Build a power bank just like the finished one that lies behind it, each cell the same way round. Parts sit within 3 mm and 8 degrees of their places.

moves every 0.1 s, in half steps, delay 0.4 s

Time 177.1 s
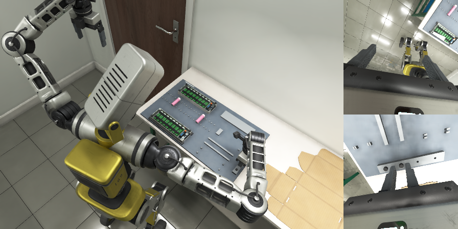C554 R585765370500600499566500575022e564696302 L416662459500600500590500457110e363641424

R500500500
hold
hold
hold
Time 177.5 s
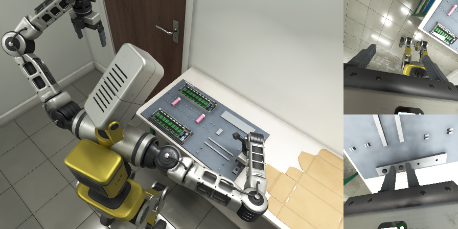C554 R585766370500600500566500575024e564696303 L416662459500600500590500457110e363641424

R499500502
hold
hold
R500500500500500500476
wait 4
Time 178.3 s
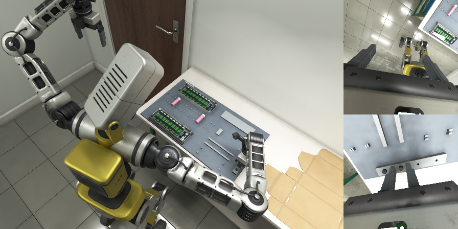C554 R585766370500600500566500575011e564696303 L416662459500600500590500457110e363641424

hold
R499474502
R492452507
R465450526
R439464549
R422480561
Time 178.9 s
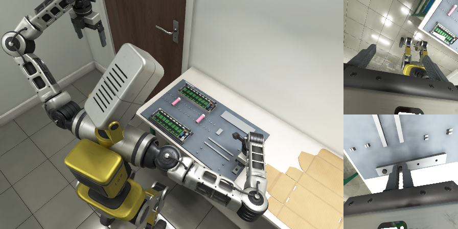C554 R585764370500600499566500575010e564696302 L417662459500600500590500457110e363641424

R415492567
R414496568500500500500
R414494568
R413494567e518480583
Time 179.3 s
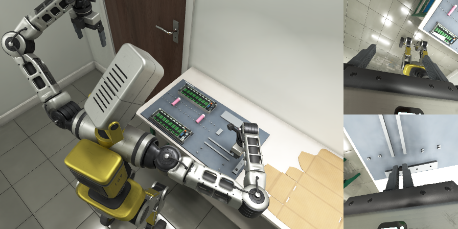C554 R573756379501600499566500575010e567695308 L416662459500600500590500457110e363641424

R413496567e514478595
R414494568e507480600
R413494570e499484609
R411494569e490486610
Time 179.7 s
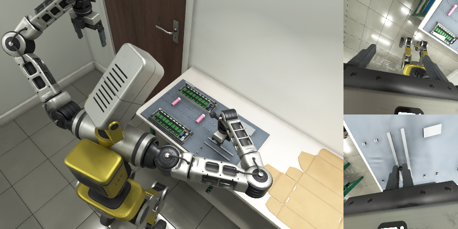C554 R555755394501600499566500575010e572692325 L417662459500600500590500457110e363641424

R411496566e480488610
R413498567e473490607
R415498571e464492605
R413500567e455492601
